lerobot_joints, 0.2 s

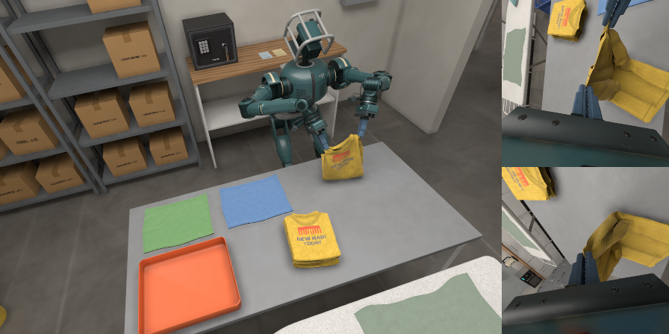R joints 103 40 -82 85 -95 71 -40, 619 -161 1013, 56 26 -79, -83 12 -55, 4. L joints 102 12 -73 60 -95 75 -54, 638 -12 1052, 46 -40 -79, -83 11 -55, 2. Torso joints 255. Base. Camera 1484 -670 1818, -72 14 -68, 27 96 -9
{"right_j1.pos": 102.8, "right_j2.pos": 39.8, "right_j3.pos": -82.1, "right_j4.pos": 85.1, "right_j5.pos": -95.5, "right_j6.pos": 71.4, "right_j7.pos": -40.3, "right_grip.pos": 3, "left_j1.pos": 102.2, "left_j2.pos": 11.7, "left_j3.pos": -73.2, "left_j4.pos": 60.1, "left_j5.pos": -94.8, "left_j6.pos": 75.0, "left_j7.pos": -53.8, "left_grip.pos": 2, "t1.pos": 255.0, "forward.pos": 0.0, "left.pos": 0.0, "turn_left.pos": 0.0}

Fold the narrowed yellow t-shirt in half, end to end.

{"right_j1.pos": 103.1, "right_j2.pos": 41.5, "right_j3.pos": -82.2, "right_j4.pos": 87.5, "right_j5.pos": -95.9, "right_j6.pos": 72.3, "right_j7.pos": -37.5, "right_grip.pos": 0, "left_j1.pos": 102.1, "left_j2.pos": 10.2, "left_j3.pos": -72.9, "left_j4.pos": 58.1, "left_j5.pos": -94.0, "left_j6.pos": 74.7, "left_j7.pos": -56.3, "left_grip.pos": 0, "t1.pos": 255.1, "forward.pos": 0.1, "left.pos": 0.0, "turn_left.pos": 0.0}
